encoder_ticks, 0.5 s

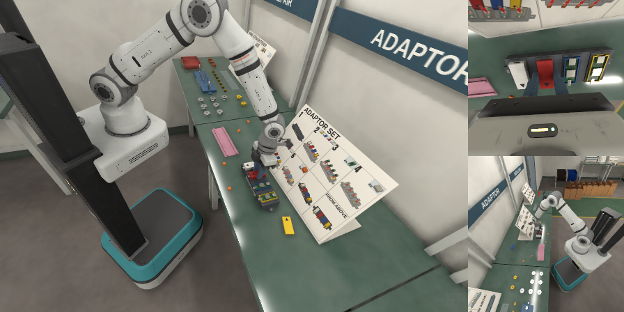R joints 66 47 101 -5 36 -26, 267 -486 851, -8 5 -100, -57 -82 1, 29. Torso joints 555. Base. Camera -263 -694 1480, 61 37 -70, 58 -81 7
2795,2587,3197,1988,2462,1748,29,555,0,0,2048

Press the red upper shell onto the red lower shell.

2811,2569,3248,2047,2368,1683,44,555,0,0,2048
